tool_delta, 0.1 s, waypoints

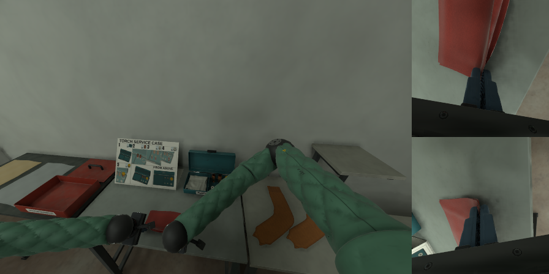R -87 698 331, 6 89 46, -12 46 -88, 3. L -289 700 357, 6 88 46, -12 47 -88, 3. Camera 723, 0 49 87, 100 0 0

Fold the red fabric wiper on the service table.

R500500500500500500498 L500501500500501500498
